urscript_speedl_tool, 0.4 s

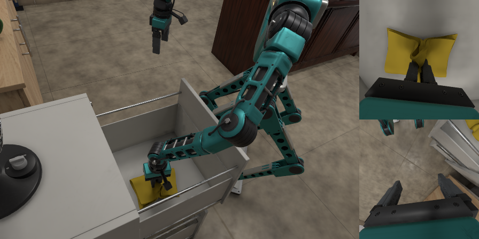R -13 576 921, 0 100 0, -28 0 -96, 94. L 8 922 480, -1 100 0, -96 -1 -27, 13. Camera 1326, 8 74 66, 99 -11 0

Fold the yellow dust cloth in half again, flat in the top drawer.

speedl(in_tool([0.000, 0.000, 0.000, 0.00, 0.00, 0.00]), a=5) # right
rq_move(0) # right
speedl(in_tool([-0.001, 0.001, -0.045, 0.00, 0.00, 0.00]), a=5) # left
rq_move(223) # left
